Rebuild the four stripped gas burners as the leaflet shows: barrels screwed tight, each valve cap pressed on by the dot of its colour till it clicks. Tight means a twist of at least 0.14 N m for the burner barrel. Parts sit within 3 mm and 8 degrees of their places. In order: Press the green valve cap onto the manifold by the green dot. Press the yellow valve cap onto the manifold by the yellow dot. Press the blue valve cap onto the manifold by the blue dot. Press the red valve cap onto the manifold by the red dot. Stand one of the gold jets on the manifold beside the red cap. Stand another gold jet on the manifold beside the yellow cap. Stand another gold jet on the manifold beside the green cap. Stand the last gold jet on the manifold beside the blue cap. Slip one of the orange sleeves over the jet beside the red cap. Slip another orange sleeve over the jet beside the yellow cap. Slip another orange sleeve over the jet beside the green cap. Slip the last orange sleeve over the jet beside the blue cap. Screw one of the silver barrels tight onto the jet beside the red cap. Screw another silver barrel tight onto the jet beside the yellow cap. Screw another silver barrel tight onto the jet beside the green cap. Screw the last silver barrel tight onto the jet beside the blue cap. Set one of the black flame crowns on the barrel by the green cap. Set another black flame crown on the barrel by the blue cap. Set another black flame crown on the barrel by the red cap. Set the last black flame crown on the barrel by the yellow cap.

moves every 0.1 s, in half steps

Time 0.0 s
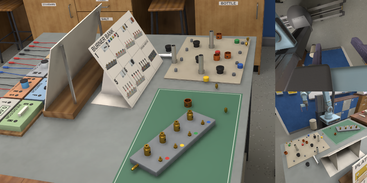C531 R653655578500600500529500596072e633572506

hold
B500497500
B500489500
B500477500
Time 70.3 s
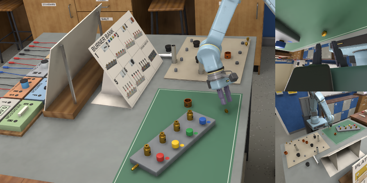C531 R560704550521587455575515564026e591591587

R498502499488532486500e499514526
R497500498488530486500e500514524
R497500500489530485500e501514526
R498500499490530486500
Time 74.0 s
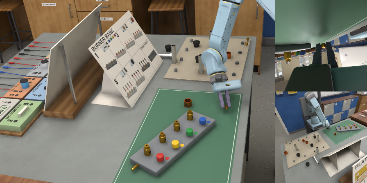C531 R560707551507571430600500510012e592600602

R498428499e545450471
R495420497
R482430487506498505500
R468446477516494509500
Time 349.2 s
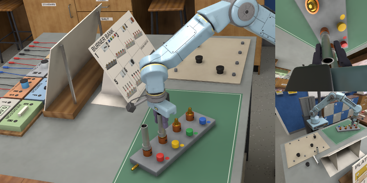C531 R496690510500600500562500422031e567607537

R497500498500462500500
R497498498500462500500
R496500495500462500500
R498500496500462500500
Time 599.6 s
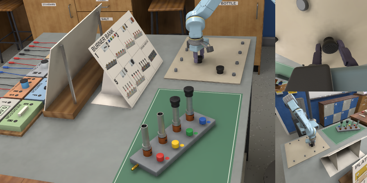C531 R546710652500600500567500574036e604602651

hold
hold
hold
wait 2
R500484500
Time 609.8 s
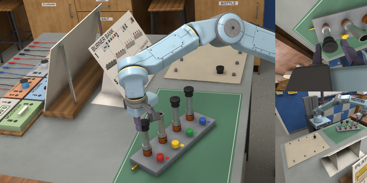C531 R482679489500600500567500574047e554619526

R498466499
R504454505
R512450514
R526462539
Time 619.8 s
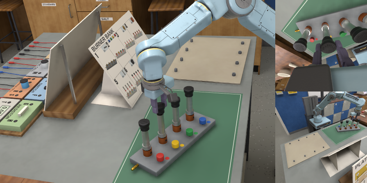C531 R496675504500600500567500574034e565602541

R500500500
R500502500
R500504500
R500508500
R500510500
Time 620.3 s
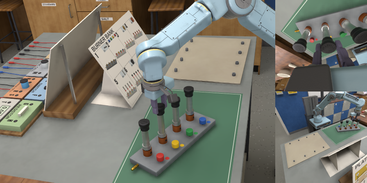C531 R496675504500600500567500574034e565602541

R500508500
R500506500
R500506500
R500506500
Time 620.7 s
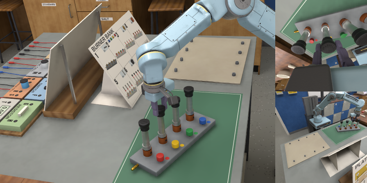C531 R496677504500600500567500574034e565603541

hold
hold
hold
R500502500
R499506502
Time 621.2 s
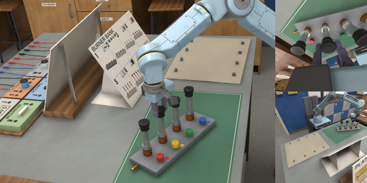C531 R496678504500600500567500574034e564603541

R499508502
R500506500
R500506500
R498506499
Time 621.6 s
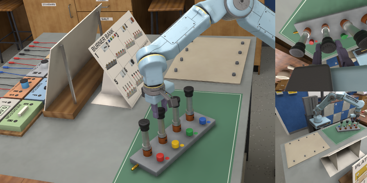C531 R496680504500600500567500574034e564604541

R498508499
R498510499
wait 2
R498506499
R498502499500500500515
R498502499500500500513
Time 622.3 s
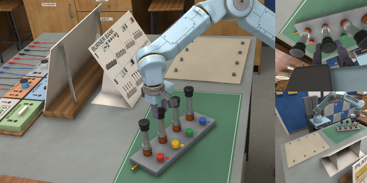C531 R495680504500600500567500574038e564604541

hold
hold
hold
R497498498
R495492496
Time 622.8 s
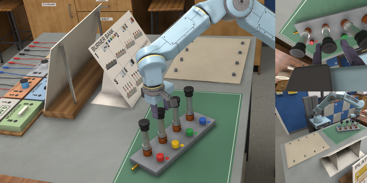C531 R495680504500600500567500574048e564604541

R497480498
R499466502
R500450500
R504440498500500500525e516484499
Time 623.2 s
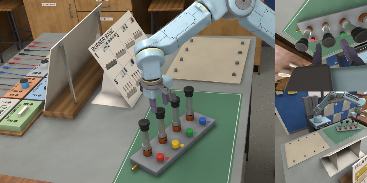C531 R495674504500600500567500574048e565602540

R515432496e523476502
R524424498
R535428496
R539438494
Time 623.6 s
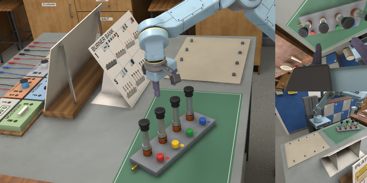C531 R500657503500600500567500574072e572595540

R537448493
R532454493
R524468495
R517478497
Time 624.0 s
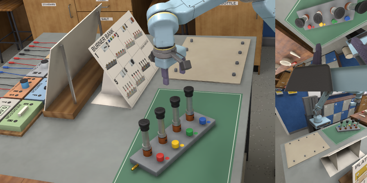C531 R507647502500600500567500574072e579589539

R510490497
hold
R500500500
hold
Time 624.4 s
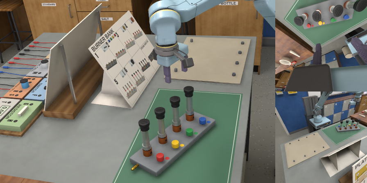C531 R508646501500600500567500574072e580588539

hold
hold
hold
hold
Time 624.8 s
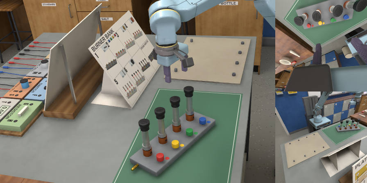C531 R508645501500600500567500574072e580588539

hold
hold
hold
hold
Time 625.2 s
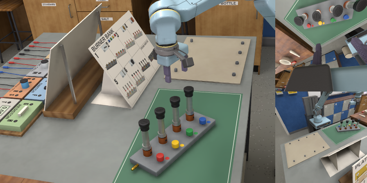C531 R508645501500600500567500574072e580588539

done
